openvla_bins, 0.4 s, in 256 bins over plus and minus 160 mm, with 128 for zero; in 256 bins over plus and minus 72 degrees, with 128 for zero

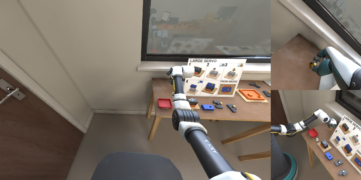R 313 -57 780, 1 68 73, 5 -73 68, 4, tips 15 35 124, 24 55 126, 7 54 125, -10 41 59, -22 41 54. Base. Camera 600, -1 -68 -73

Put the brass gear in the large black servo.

152 129 85 128 126 127 0 128 128 128 128 128 128 128 128 128 128 128 128 128 128 128 128 128 128
